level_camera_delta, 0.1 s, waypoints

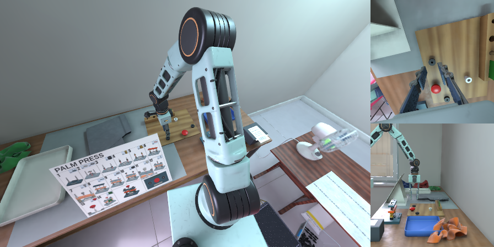R -119 639 455, 0 100 0, -43 0 90, 37. Base. Camera 736, 0 78 63, 100 0 0

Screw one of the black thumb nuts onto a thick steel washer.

R500524500500504501504 B500500500
